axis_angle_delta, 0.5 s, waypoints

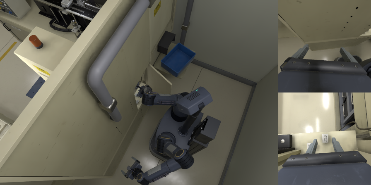R 515 -187 90, 49 1 -87, 3 -100 0, 51. L 239 453 368, 68 -13 -72, -19 -98 -1, 110. Camera 37 432 1919, 24 -32 -92, -88 -46 -7

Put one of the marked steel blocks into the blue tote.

right position: 1.9 -0.1 -6.9; rotation: 0.11 -0.04 -0.99 2.7; gripper: 6.0
left position: 0.0 0.0 0.0
